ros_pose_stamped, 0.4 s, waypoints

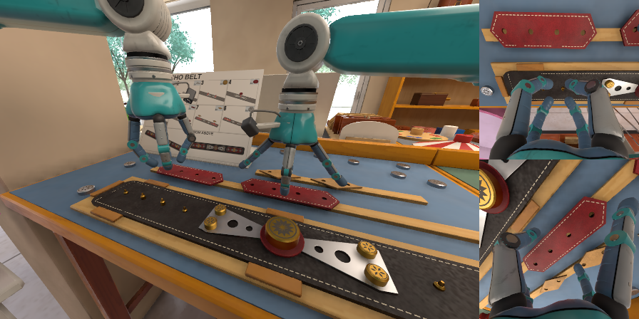R 460 -21 905, 0 0 -100, 99 -17 0, 76, tips 0 -45 123, 95 0 110, 0 45 123, -93 0 112. L 408 201 948, 0 0 -100, 57 -82 0, 30, tips 0 22 123, 22 0 123, 0 -22 123, -22 0 124. Base. Camera 168 18 1059, 91 18 -38, 19 -98 0
right_pose: {position: {x: 0.4602, y: -0.0206, z: 0.9045}, orientation: {x: -0.765, y: -0.644, z: 0.002, w: 0.001}}
right_gripper: {position: 0.0764}
right_thumb: {thumb_x: 0.0000, thumb_y: -0.0447, thumb_z: 0.1232}
right_index: {index_x: 0.0950, index_y: 0.0000, index_z: 0.1097}
right_middle: {middle_x: 0.0000, middle_y: 0.0450, middle_z: 0.1235}
right_ring: {ring_x: -0.0927, ring_y: 0.0000, ring_z: 0.1116}
left_pose: {position: {x: 0.4083, y: 0.2015, z: 0.9478}, orientation: {x: -0.954, y: -0.300, z: 0.000, w: 0.000}}
left_gripper: {position: 0.0298}
left_thumb: {thumb_x: 0.0000, thumb_y: 0.0215, thumb_z: 0.1233}
left_index: {index_x: 0.0216, index_y: 0.0000, index_z: 0.1230}
left_middle: {middle_x: 0.0000, middle_y: -0.0217, middle_z: 0.1232}
left_ring: {ring_x: -0.0219, ring_y: 0.0000, ring_z: 0.1235}
base: {forward: 0.0000, left: 0.0000, turn_left: 0.000}

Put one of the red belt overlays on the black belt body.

right_pose: {position: {x: 0.4596, y: -0.0197, z: 0.8750}, orientation: {x: -0.762, y: -0.647, z: -0.001, w: -0.001}}
right_gripper: {position: 0.0619}
right_thumb: {thumb_x: 0.0000, thumb_y: -0.0369, thumb_z: 0.1232}
right_index: {index_x: 0.0972, index_y: 0.0000, index_z: 0.1084}
right_middle: {middle_x: 0.0000, middle_y: 0.0373, middle_z: 0.1235}
right_ring: {ring_x: -0.0953, ring_y: 0.0000, ring_z: 0.1090}
left_pose: {position: {x: 0.4083, y: 0.2014, z: 0.9476}, orientation: {x: -0.954, y: -0.300, z: 0.000, w: 0.000}}
left_gripper: {position: 0.0300}
left_thumb: {thumb_x: 0.0000, thumb_y: 0.0210, thumb_z: 0.1234}
left_index: {index_x: 0.0218, index_y: 0.0000, index_z: 0.1229}
left_middle: {middle_x: 0.0000, middle_y: -0.0211, middle_z: 0.1231}
left_ring: {ring_x: -0.0220, ring_y: 0.0000, ring_z: 0.1235}
